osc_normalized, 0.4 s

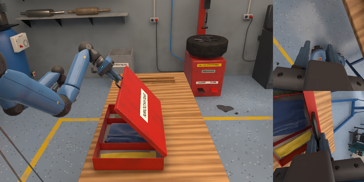R 619 -22 389, 52 -41 -75, 58 -47 66, 10. L 469 357 163, 24 5 -97, 20 -98 0, 40. Base. Camera 99 -907 834, 52 72 -45, 80 -60 -4

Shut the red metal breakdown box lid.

[-0.246, 0.190, -0.282, 0.073, 0.087, -0.001, 0.85, 0.000, 0.000, 0.000, 0.000, 0.000, 0.000, 0.16, 0.000, 0.000, 0.000]
